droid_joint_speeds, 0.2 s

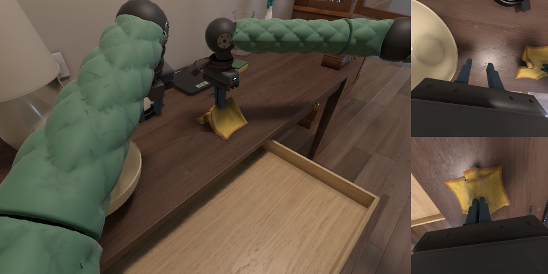R joints 83 21 -82 76 82 -94 -33, 920 -23 837, 0 0 -100, 100 -5 0, 5. L joints 83 41 -73 90 74 -90 41, 921 226 921, 26 -3 -97, -10 -100 0, 34. Torso joints 531. Camera 488 441 1228, 56 -52 -64, -69 -72 -2

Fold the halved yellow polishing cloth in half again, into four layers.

[0.20, 0.00, 0.02, 0.01, 0.16, -0.14, -0.04, 1.00, 0.00, 0.00, 0.00, 0.00, 0.00, 0.00, 0.00, 0.69, -0.004]
